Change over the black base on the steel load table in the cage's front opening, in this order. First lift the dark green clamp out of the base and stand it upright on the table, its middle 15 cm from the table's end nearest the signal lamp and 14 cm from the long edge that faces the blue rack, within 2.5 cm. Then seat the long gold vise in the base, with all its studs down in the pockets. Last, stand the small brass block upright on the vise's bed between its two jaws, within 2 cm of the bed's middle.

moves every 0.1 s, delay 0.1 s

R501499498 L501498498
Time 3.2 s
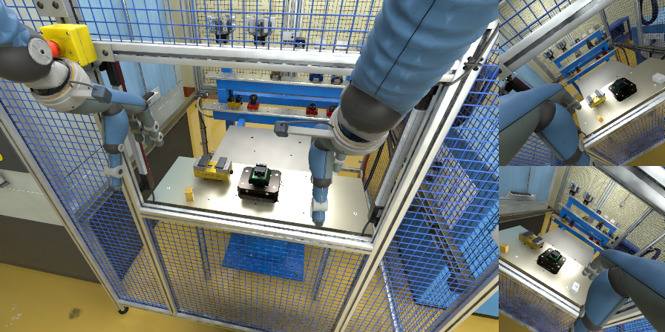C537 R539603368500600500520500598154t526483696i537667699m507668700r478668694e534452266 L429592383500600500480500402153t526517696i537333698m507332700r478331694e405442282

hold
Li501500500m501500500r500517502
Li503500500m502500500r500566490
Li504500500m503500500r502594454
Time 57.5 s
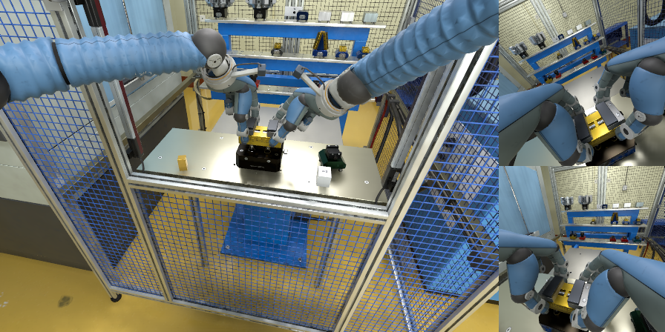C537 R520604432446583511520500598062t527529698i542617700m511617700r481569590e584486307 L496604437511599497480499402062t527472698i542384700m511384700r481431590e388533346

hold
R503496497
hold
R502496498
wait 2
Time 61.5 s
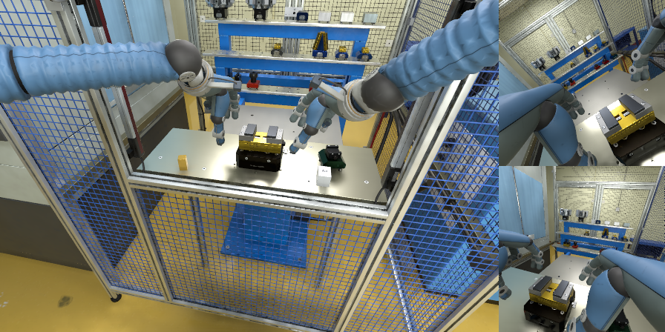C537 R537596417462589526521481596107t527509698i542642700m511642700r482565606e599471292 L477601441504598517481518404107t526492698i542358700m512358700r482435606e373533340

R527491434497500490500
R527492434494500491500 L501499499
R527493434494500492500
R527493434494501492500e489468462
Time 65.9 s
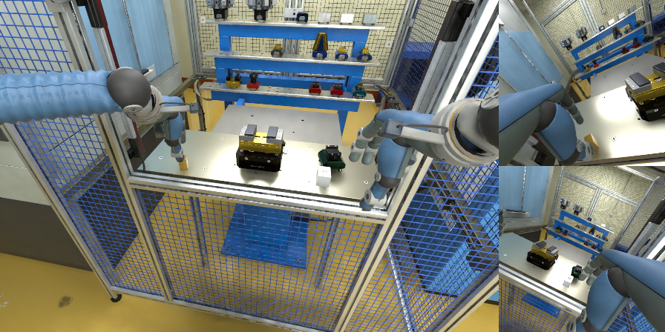C537 R561589361486597520520483597107t527509698i542642700m511642700r482565606e594444255 L444609423503599517510517402026t527462697i528390699m511430618r482435605e349538323

L500498499i499495501r500500502
Lm500500504
Lm500500501
hold
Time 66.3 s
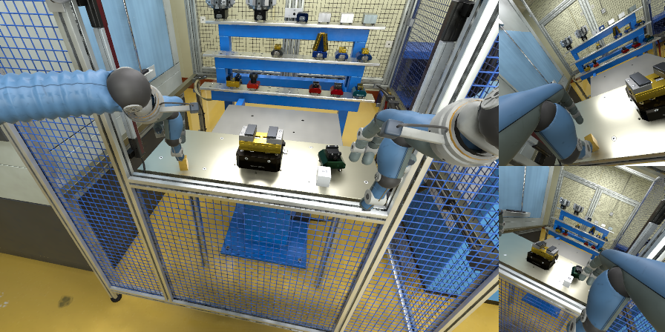C537 R561589361486597520520483597107t527509698i542642700m511642700r482565606e594444255 L444609423503599517510516402031t527465698i527385700m511430620r482435607e349538323

hold
L501507501494500501500
L502515502487500503500
L502521503485500503500
L503522502488500503500
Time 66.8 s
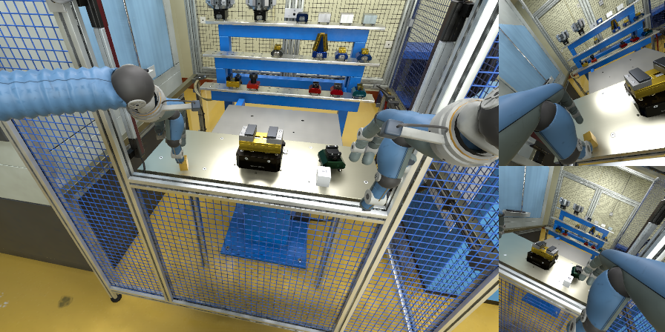C537 R561589361487597520520483597107t527509698i542642700m511642700r482565606e594444255 L444614423501600505509505401031t527465698i527385700m511430620r482435607e353537327

L502520500
L501519498
L500512497
hold
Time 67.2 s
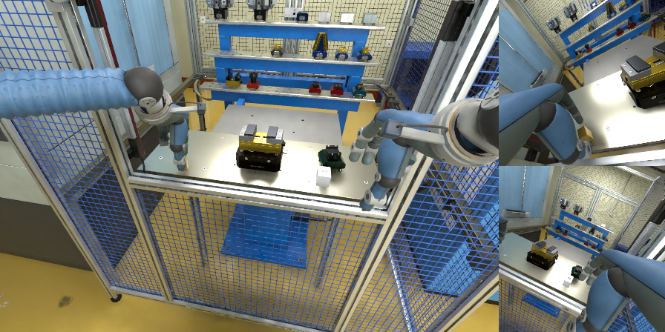C537 R561589360487597520520483597107t527509698i542642700m511642700r482565606e594443254 L444621423499600500509500400031t527465698i527385700m511430620r482435607e355538329

L501500499
Lt500495500i501504500
L502498499500500500500i501505500
Lt499495500i500505500
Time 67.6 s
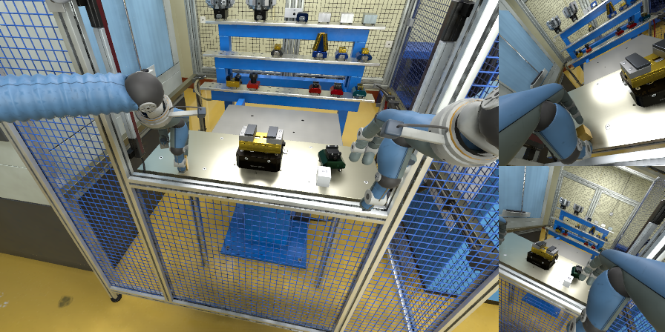C537 R561589360486597520520483597107t527509698i542642700m511642700r482565606e594444255 L444621423499600500509500400027t527462698i528388700m511430620r482435607e355538329

Lt500496500i500505500
Lt500496500i500505500
Li500505500
Lt500496500i501505500
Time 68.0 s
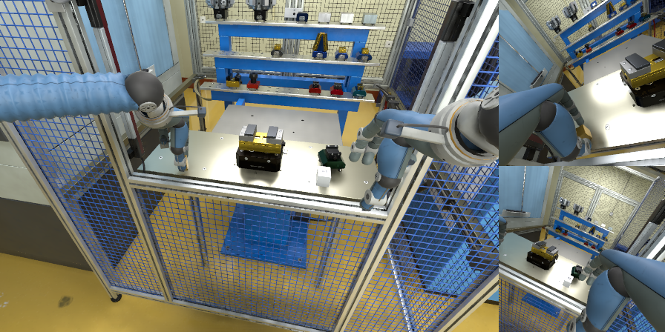C537 R561589360486597520520483597107t527509698i542642700m511642700r482565606e594444255 L444621423499600500509500400019t527457698i528394700m511430620r482435607e355538329

Lt500496500i501505500
Li501505500
Lt499496500i500505500
Lt499496500i500505500
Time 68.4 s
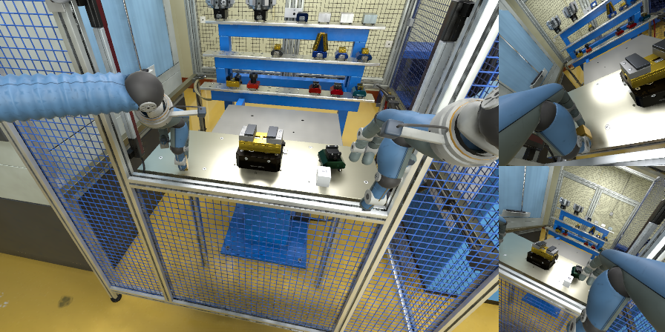C537 R561589360486597520520483597107t527509698i542642700m511642700r482565606e594444255 L444621423499600500509500400011t526453698i529400700m511430620r482435607e355538329

Lt500496500i500505500
Lt500501500i500505500
Lt500499500i500501500
Lt501491498i502509497m500500498r500500498
